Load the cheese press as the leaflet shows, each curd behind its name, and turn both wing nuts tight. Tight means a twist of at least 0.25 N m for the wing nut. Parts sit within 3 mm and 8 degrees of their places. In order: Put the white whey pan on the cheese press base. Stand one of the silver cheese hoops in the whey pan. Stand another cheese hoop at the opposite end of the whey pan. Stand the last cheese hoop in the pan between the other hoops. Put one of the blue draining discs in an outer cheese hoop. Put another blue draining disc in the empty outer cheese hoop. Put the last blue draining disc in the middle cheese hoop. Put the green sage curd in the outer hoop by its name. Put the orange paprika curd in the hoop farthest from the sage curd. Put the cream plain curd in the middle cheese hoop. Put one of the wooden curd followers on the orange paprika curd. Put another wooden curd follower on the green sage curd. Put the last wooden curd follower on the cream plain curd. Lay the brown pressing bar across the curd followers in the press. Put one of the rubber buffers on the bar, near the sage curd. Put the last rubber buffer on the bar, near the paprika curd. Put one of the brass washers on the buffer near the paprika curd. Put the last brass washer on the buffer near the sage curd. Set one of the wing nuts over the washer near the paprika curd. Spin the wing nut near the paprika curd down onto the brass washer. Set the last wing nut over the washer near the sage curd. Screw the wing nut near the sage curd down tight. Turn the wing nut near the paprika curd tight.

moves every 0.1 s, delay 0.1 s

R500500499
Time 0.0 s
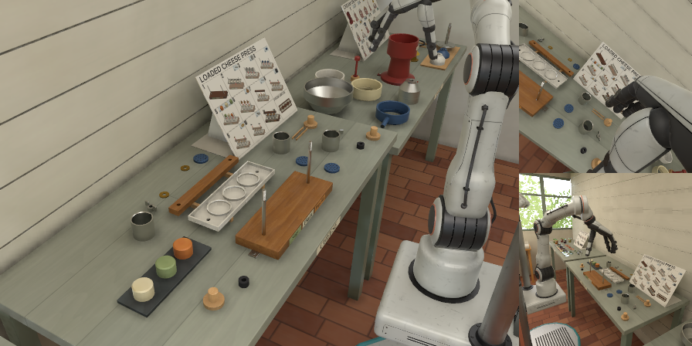C534 R601632598500600500409500542136t521485675i530648677m506649678r482650673l460647646e617604493

hold
Ri501500500m501500500r500485502l500497502
Ri503500500m502500500r501441491l502469509
Ri503500500m503500500r502417458l509424494
Rr503432425l510415454
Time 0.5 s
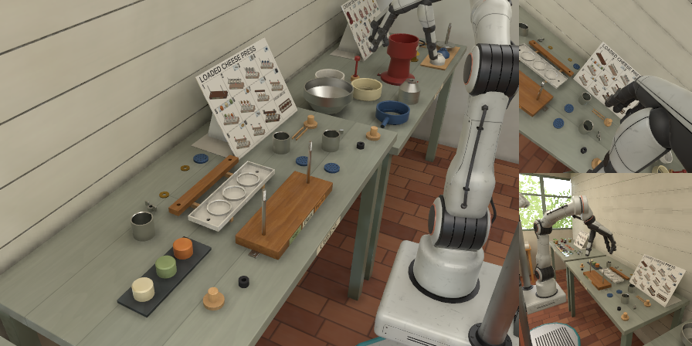C534 R601632598500600500409500542136t521485675i532648677m507649678r483605669l462625654e617604493

Rr502470436l506448436
Rl501487452
Rr501500492l500500482
Ri501498501r501500497l501501492
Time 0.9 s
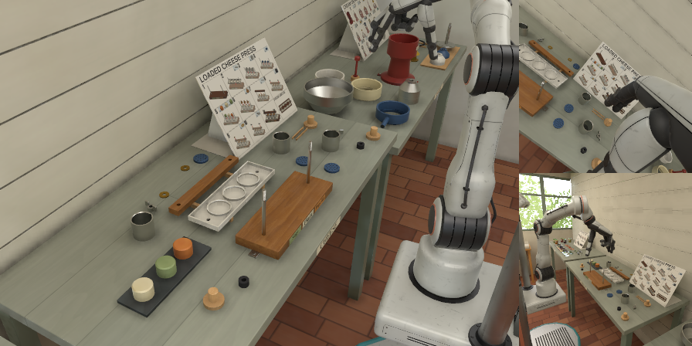C534 R601632598500600500409500542136t521484675i533648677m509649678r485557596l469554590e617604493

R493503497t500506501i501491501m500494500l501501495
R482510494t500511502i500486501m500488500
R471517490500501500500t500512501i500489500m500488500
R463522486t500505500i500497499m500490500
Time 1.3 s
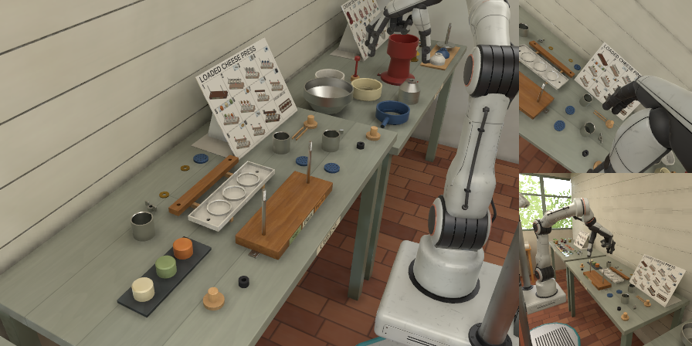C534 R598634597500600500409500542129t521491677i534638679m509643678r486557594l470555585e616603491

R459525484t500503500i500498500m500495500
R457526484501501500500t500504500m500497500
R457526485t500506501i500496501r500500499l500500499
R457526484501501501500t500501500i500499500r499500500l501500500
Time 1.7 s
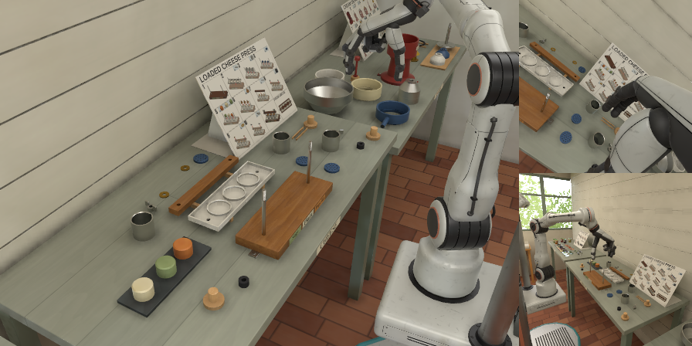C534 R581645591501600499410502543114t521498677i533633678m509633678r486557594l470555585e615603481

R457526484t500502500m500498500
R457527484t500507500i500497500m500495500r500501497l500501498
R457526485501501502500t500499500i500501500m500499500r500501500l500501500
R457526485t500498500i500501500m500502500r500500501l500500501
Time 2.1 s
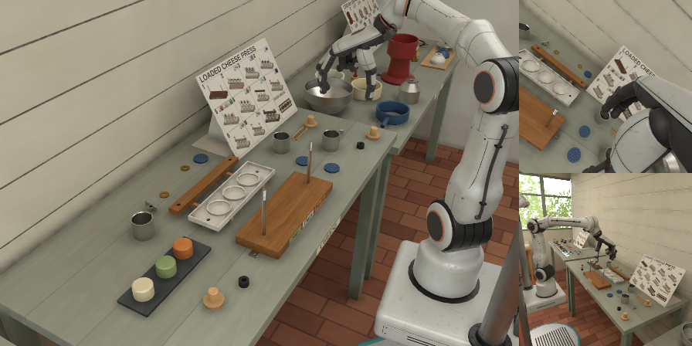C534 R560658584502600499410502544104t522505677i533630678m509630678r486557592l470556583e617603476

R457526485501501501500
R457527484
R457527484500501502500
R457527485
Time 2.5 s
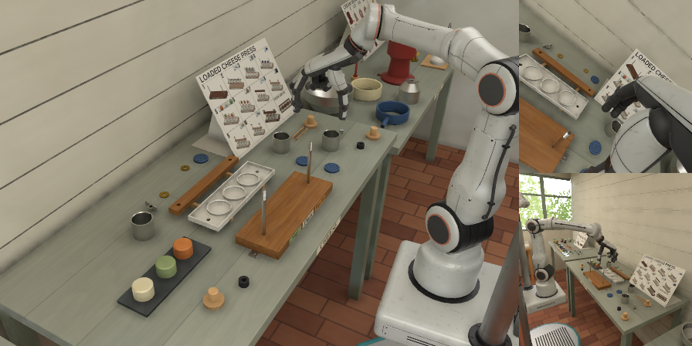C534 R541670578502600499411502546110t521501677i534632678m509632678r486557594l469556585e618603475

R457527485501501502500
R457528485
R459528485501501501500
R459529485
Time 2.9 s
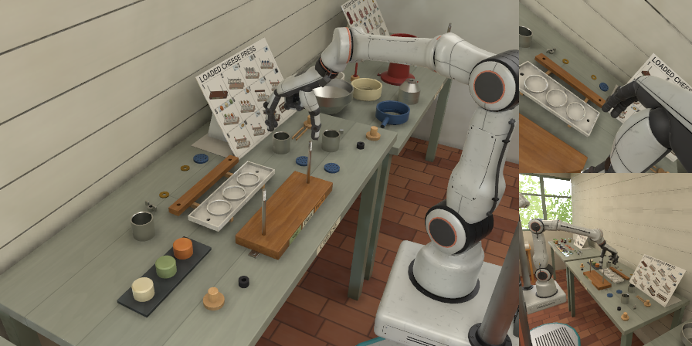C534 R522682572502600499412502547110t521501677i534632678m509632678r486557594l469556585e617603480

R460530486501501502500
R461532486
R461533486500501502500
R461533486
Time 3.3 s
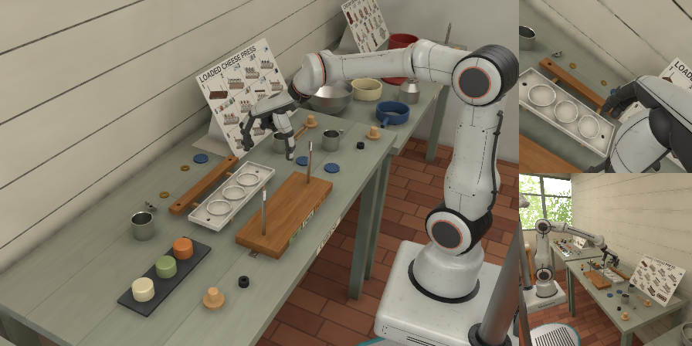C534 R505696566502600500412502548110t521501677i534632678m509632678r486557594l469556585e611603487

R462532487
R464530487501501502500
R468526488
R475520491
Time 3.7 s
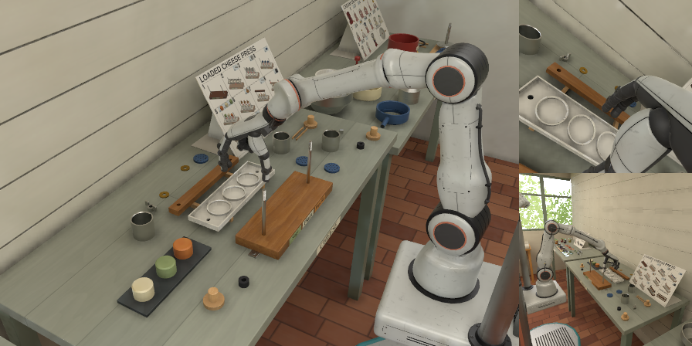C534 R489709561501600500413501549110t521501677i534632678m509632678r486557594l469556585e599605493

R485512495
R494505498
hold
hold
